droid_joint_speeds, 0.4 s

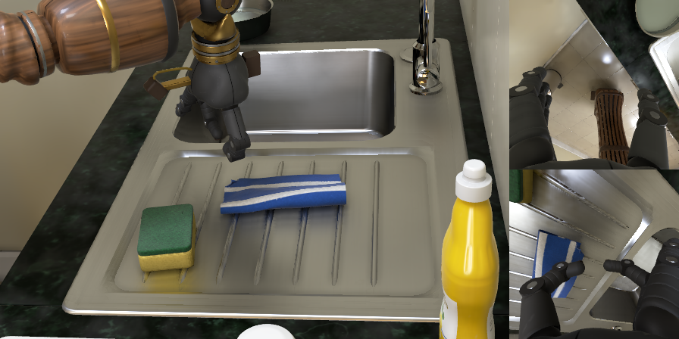R joints 12 21 77 29 -89 -83, 520 -367 55, 3 14 -99, 20 97 15, 24, tips 0 -22 129, 23 98 134, 0 20 130, -23 103 129. L joints 48 0 52 0 -100 90, 699 237 210, 0 0 -100, 0 -100 0, 126, tips 0 76 145, 23 -74 147, 0 -74 147, -23 -74 147. Torso joints 919. Camera 5 -1208 603, 48 71 -51, 79 -60 -10

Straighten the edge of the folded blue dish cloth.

[0.00, 0.01, 0.05, 0.01, -0.04, 0.02, 0.81, 0.000, 0.000, 0.000, 0.000, 0.000, 0.000, 0.000, 0.000, 0.000, 0.000, 0.000, 0.000, 0.00, 0.00, 0.00, 0.00, 0.00, 0.00, 0.00, 0.000, 0.000, 0.000, 0.000, 0.000, 0.000, 0.000, 0.000, 0.000, 0.000, 0.000, 0.000, 0.000]
